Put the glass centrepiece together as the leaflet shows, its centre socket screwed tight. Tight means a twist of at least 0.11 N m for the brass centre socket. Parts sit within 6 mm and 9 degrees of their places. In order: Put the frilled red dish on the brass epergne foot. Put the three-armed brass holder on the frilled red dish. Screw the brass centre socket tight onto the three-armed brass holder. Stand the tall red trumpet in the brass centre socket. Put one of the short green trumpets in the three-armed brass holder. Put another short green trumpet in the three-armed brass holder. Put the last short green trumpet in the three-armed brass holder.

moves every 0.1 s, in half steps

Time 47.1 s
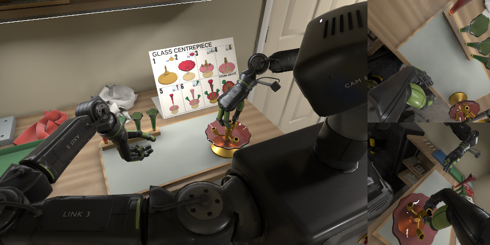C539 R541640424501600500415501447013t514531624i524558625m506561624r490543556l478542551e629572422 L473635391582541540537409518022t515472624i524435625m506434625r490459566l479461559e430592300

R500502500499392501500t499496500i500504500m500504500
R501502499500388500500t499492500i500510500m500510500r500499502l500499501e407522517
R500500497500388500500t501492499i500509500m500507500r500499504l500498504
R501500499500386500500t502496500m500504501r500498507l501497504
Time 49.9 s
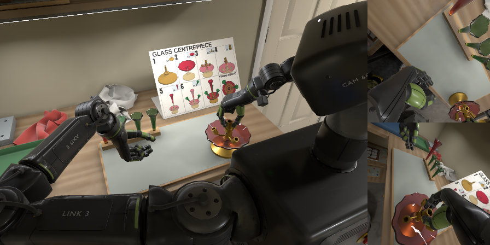C539 R541640424500600500402500522015t515531625i524562625m506563626r490541566l479539559e634562417 L473635391582541540536409518022t515472624i524435625m506434625r490459566l479461559e430592300

R501500501500472500500t500500499i500495500
Rt500500499i500495500
Rt500506499i499499500m500497499
Rt500511498i499498499m500495498r500500498l500500498
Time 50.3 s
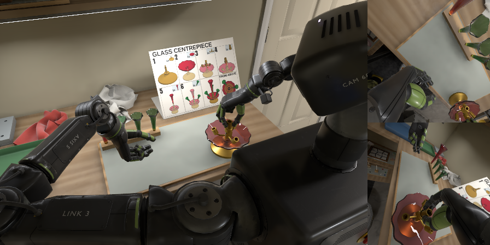C539 R540639424500600500401500514014t515532625i524559626m506562625r490541566l479539559e635564418 L473635391582541540536409518022t515472624i524435625m506434625r490459566l479461559e430592300

R503502500500508500500t500510498m500497499r500500497e504508501
R501504499500528500500m500497499l501500497e506512503
R501504499500548500500t501510497i499496498r500500497e502522507
R501502499500558500500t501511497i499495498m500496498r500500497l501501498e499524510
